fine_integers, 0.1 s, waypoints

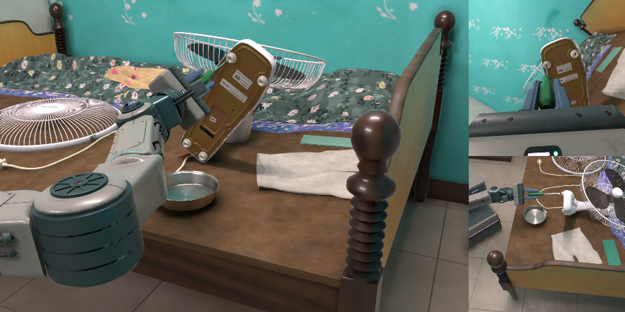R 655 309 758, 69 71 13, 52 -36 -78, 23. Camera 390 -649 1007, 30 87 -39, 94 -33 -2
65540,30854,75777,-15481,777,-11696,2271

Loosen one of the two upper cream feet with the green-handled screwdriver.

65545,30912,75799,-15452,777,-11673,0
